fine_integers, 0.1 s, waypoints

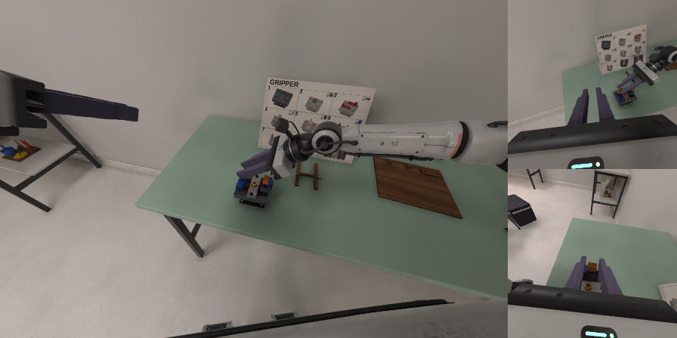R 509 -18 137, 28 73 -63, 93 -36 0, 31. L 455 191 376, 69 -43 -58, -53 -85 0, 19. Base. Head -7 48. Camera 149 -9 532, 67 -8 -74, -11 -99 0
50867,-1804,13685,-20294,-13947,-9751,3106,45510,19062,37643,24895,-7141,12770,1884,0,0,0,-1144,8311

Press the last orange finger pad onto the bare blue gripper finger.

50569,-2587,15354,-20368,-13964,-9631,4506,45439,19009,37598,24928,-7149,12762,1884,-2,1,2,-1129,8310
